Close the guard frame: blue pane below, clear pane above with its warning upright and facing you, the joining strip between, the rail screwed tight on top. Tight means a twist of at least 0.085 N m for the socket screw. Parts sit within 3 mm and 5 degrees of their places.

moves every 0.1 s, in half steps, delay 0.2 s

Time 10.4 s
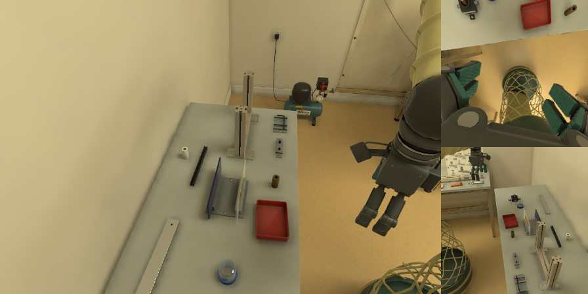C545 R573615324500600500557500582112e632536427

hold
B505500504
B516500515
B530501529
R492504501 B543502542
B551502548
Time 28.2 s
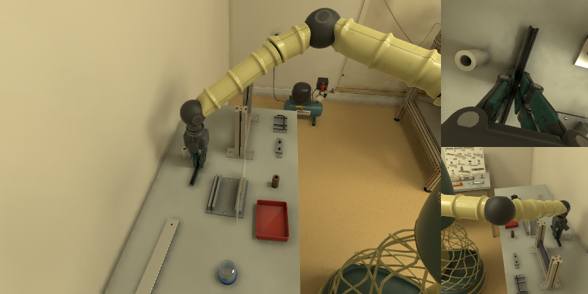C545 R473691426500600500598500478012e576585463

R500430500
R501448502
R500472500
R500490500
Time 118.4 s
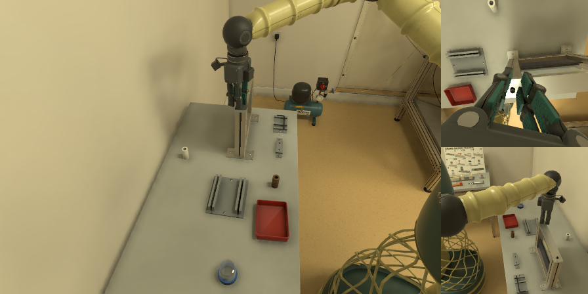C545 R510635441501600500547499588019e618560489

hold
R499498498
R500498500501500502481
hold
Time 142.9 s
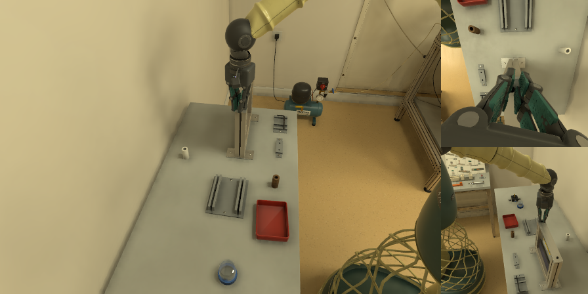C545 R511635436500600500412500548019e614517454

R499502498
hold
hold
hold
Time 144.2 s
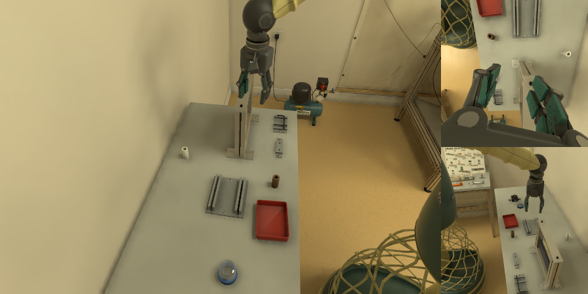C545 R524619428499600501412499548060e629506451

R507498495
hold
hold
hold
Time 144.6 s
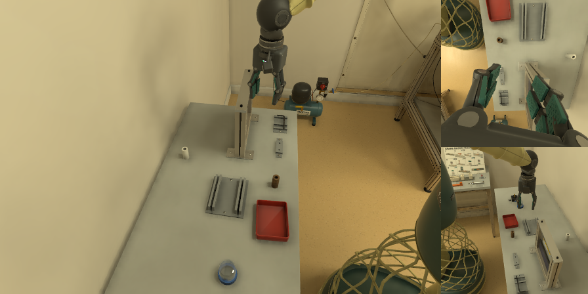C545 R530616424500600501412499548060e634503450

hold
hold
hold
hold
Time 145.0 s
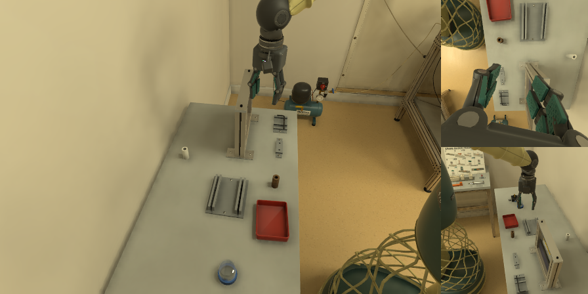C545 R530616424500600500412500548060e634503450

hold
hold
hold
hold
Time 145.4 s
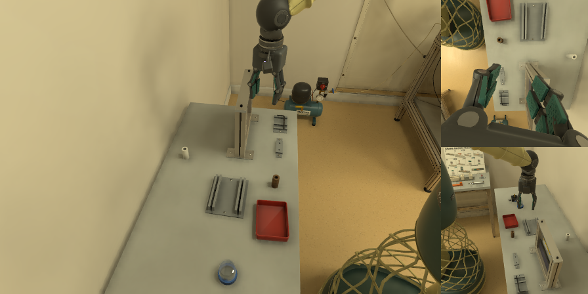C545 R530616424500600500412500548060e634503450

done
